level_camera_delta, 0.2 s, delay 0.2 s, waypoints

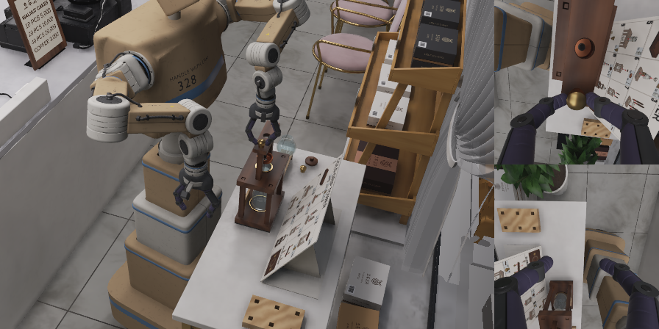R -80 1102 1059, 0 100 0, -94 0 33, 59, tips 0 -39 146, 0 37 147. L 105 1110 1375, 0 100 0, 99 0 -12, 19, tips 0 18 145, 0 -18 146. Base. Camera 1483, 3 66 75, 100 -5 0

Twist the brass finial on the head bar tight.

R500500500501500499501t500500500i500500500 L500499500500606500485t500479491i500532484 B500500500
